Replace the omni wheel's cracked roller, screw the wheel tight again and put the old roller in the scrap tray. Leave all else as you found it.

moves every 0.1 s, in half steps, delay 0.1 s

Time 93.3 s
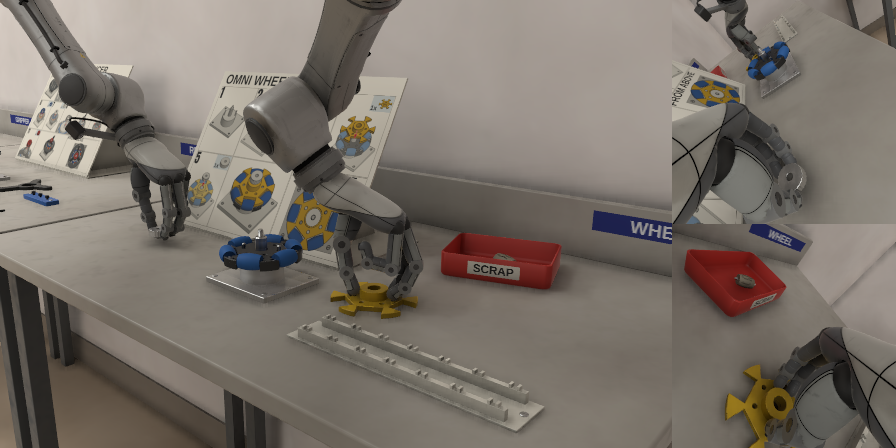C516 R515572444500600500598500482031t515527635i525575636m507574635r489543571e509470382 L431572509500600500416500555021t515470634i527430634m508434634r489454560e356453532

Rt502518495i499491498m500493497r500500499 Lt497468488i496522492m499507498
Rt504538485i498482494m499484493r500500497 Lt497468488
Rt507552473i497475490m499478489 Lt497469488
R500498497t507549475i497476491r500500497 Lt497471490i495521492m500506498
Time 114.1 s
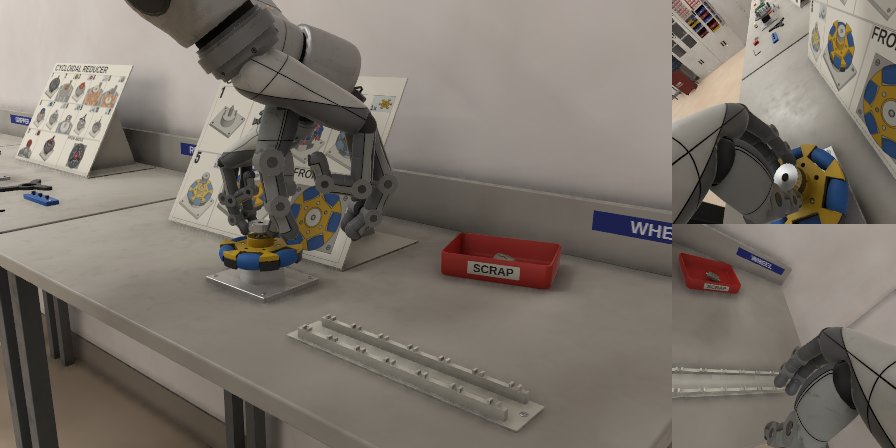C516 R500536386500600500598500522038t514523634i525578636m507578635r489544571e514430328 L478557461500600500587500450026t515471634i526428635m507429636r489454560e450465503

L497498500500428500500
L497498500500406500500t500501500i500499500m500499500e475508526
L499498502500394500500t499505500i500496500m500495500r500501501
L499498502500390500500t499506500i500494500m500494500r500502505e455504541
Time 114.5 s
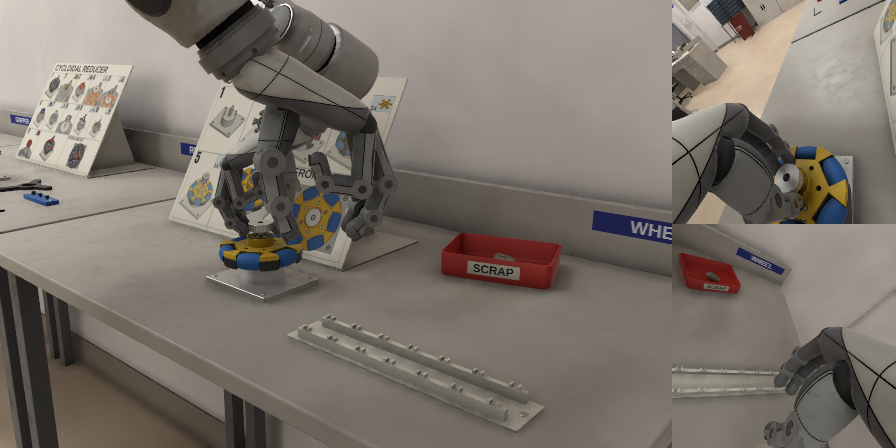C516 R500536386500600500598500522038t514523634i525578636m507578635r489544571e514430328 L478557461500600501600500510030t515473634i526426635m507427636r489454560e445467509

L496498502497392500500t499504500r500503507
L497498500498392499500t500501500i500498500r500502507e435500551
L499498502498390499500t500499500i500501500r500500506
L497498500498390499500r500500504e428486548
